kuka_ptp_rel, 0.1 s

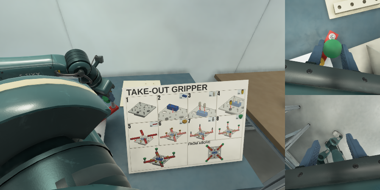R joints 102 97 -98 124 -90 93 -110, 309 -421 167, 0 0 -100, -68 -73 0, 60. L joints 83 127 -91 138 -107 63 40, 251 487 152, 37 17 -92, 42 -91 0, 38. Torso joints 408. Base. Head 50 40. Camera 84 65 526, 49 59 -64, 76 -64 0

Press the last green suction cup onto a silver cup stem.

L: PTP_REL {A1 -0.03, A2 -0.43, A3 0.08, A4 -0.38, A5 0.03, A6 0.03, A7 0.05}
L: GRIP(27.7)
